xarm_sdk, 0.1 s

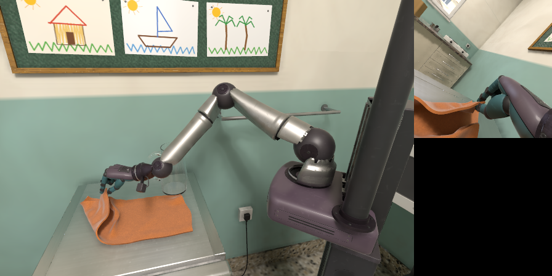R 701 299 102, 55 26 -79, 67 43 61, 0, tips 18 37 125, 20 52 126, 6 45 63, -10 43 56, -22 42 51. Camera 35 695 576, 47 -81 -36, -86 -51 1
arm.set_servo_cartesian([700.9, 299.4, 102.4, 142.5, 3.8, 119.8])
arm.set_gripper_position(0)
arm.move_thumb(18.1, 37.3, 125.4)
arm.move_index(20.2, 51.7, 126.0)
arm.move_middle(6.5, 44.9, 62.6)
arm.move_ring(-10.4, 42.6, 55.7)
arm.move_little(-21.9, 41.8, 51.0)

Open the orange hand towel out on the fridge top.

arm.set_servo_cartesian([705.9, 328.3, 127.0, 147.6, 3.1, 123.4])
arm.move_thumb(17.0, 55.6, 118.6)
arm.move_index(19.5, 35.8, 119.3)
arm.move_middle(6.5, 44.7, 63.2)
arm.move_ring(-10.7, 42.6, 55.5)
arm.move_little(-21.1, 40.9, 51.9)
